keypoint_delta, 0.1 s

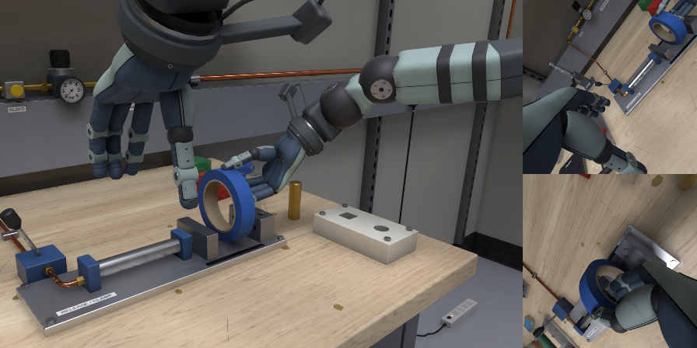R -43 210 668, -93 9 -35, 1 97 23, 10, tips 12 25 104, 17 49 105, 4 47 105, -10 50 102. L -82 116 354, 0 100 0, 66 0 -75, 81, tips 13 10 103, 18 -89 104, 3 -89 105, -11 -90 102. Camera 328, 1 29 96, 100 -3 0

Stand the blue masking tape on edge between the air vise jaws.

R501504500499510501499490497t499523491i500485494m501491496r500497499 L500500500500500500500500500
